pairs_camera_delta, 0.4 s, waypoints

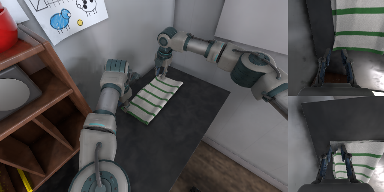R 88 -117 761, -5 57 82, 76 55 -34, 28. L -94 43 621, -5 57 82, 76 56 -34, 32. Camera 1358, -8 -65 -76

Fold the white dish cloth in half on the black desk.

R: position x=-7 y=-7 z=+5 rotation rx=+1.1 ry=-1.1 rz=+0.7 | L: position x=-1 y=+0 z=-1
